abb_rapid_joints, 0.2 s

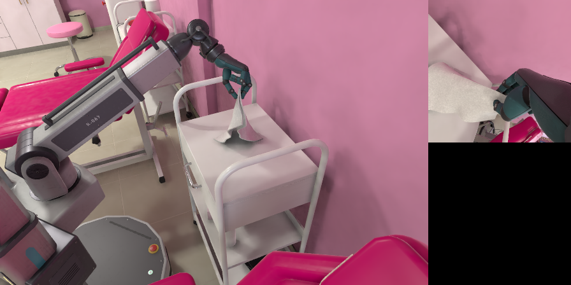R joints 39 114 131 -36 -84 3, 460 -493 977, -44 -24 -86, 51 -86 -2, 5, tips 15 41 119, 23 61 122, 7 60 122, -8 28 64, -17 31 56. Torso joints 412. Camera -300 -795 1453, 68 36 -63, 42 -90 -7
MoveAbsJ [39.4,113.8,131.2,-35.7,-84.4,3.2], vmax, fine, tool0;
g_MoveTo 4.5;
Set_thumb [14.8,40.7,119.4];
Set_index [22.9,60.6,122.0];
Set_middle [6.6,59.8,122.5];
Set_ring [-7.7,28.4,64.0];
Set_little [-17.0,31.1,56.4];
Set_torso [412.0];

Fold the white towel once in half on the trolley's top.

MoveAbsJ [37.4,115.7,155.0,-44.5,-90.7,2.1], vmax, fine, tool0;
g_MoveTo 0.0;
Set_thumb [17.1,51.2,115.1];
Set_index [22.1,54.3,120.2];
Set_middle [5.9,51.7,119.0];
Set_ring [-7.9,28.5,62.6];
Set_little [-16.5,31.2,57.0];
